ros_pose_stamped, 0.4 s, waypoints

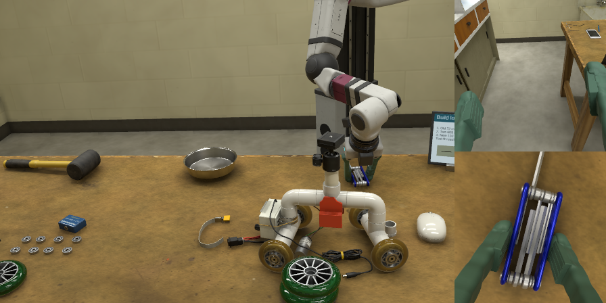R 295 -372 18, -33 23 -92, 58 82 0, 36. L 434 477 303, 71 -68 -21, -64 -74 21, 100. Camera 1127 -1279 669, -77 48 -42, 56 82 -9
right_pose: {position: {x: 0.2947, y: -0.3724, z: 0.0180}, orientation: {x: -0.296, y: -0.933, z: -0.061, w: 0.194}}
right_gripper: {position: 0.0361}
left_pose: {position: {x: 0.4337, y: 0.4765, z: 0.3029}, orientation: {x: 0.749, y: -0.212, z: 0.554, w: 0.295}}
left_gripper: {position: 0.1000}

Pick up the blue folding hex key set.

right_pose: {position: {x: 0.2968, y: -0.3832, z: 0.0511}, orientation: {x: -0.344, y: -0.924, z: -0.061, w: 0.157}}
right_gripper: {position: 0.0268}
left_pose: {position: {x: 0.4357, y: 0.4749, z: 0.3030}, orientation: {x: 0.750, y: -0.212, z: 0.553, w: 0.294}}
